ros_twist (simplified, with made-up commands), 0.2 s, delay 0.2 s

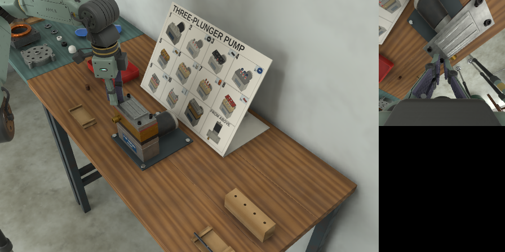R 539 -3 160, 0 0 -100, -63 -78 0, 8. Base. Camera 246 -791 826, 41 60 -69, 82 -57 -1

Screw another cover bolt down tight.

twist: {linear: {x: 0.002, y: 0.002, z: 0.000}, angular: {x: 0.00, y: 0.00, z: -0.37}}
gripper: {position: 0.000}
cmd_vel: {linear: {x: 0.000, y: 0.000}, angular: {z: 0.00}}
